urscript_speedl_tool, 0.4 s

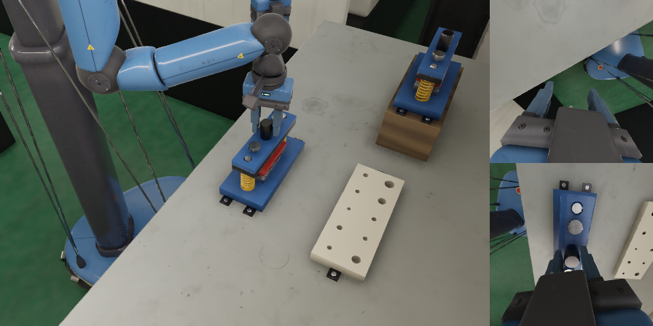R 50 647 718, 0 100 0, 97 0 -23, 35. L 69 641 1074, 0 100 0, -94 0 -34, 68. Base. Camera 789, 0 73 69, 100 0 0

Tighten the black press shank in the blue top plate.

speedl(in_tool([0.000, 0.001, 0.002, 0.01, 0.00, -1.21]), a=5) # right
rq_move(208) # right
speedl(in_tool([0.000, 0.000, 0.000, 0.00, 0.00, 0.00]), a=5) # left
rq_move(71) # left
set_base([0.000, 0.000, 0.000])
